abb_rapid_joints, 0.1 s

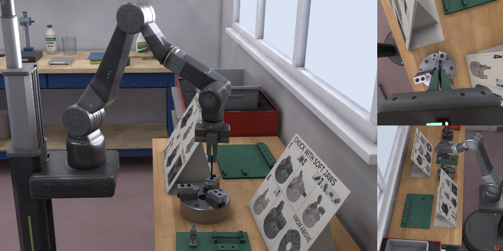R joints 24 37 81 10 65 70, 508 -229 184, 3 16 -99, 99 -15 0, 5. Torso joints 525. Base. Camera 332 -1647 805, 6 94 -33, 100 -6 1
MoveAbsJ [23.7,37.1,80.8,9.9,64.5,70.4], vmax, fine, tool0;
g_MoveTo 5.4;
Set_torso [524.8];
Set_base [0.0,0.0,0.0];

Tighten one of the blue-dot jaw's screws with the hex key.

MoveAbsJ [23.7,37.3,80.8,9.9,64.4,70.4], vmax, fine, tool0;
g_MoveTo 0.3;
Set_base [0.0,0.1,0.0];
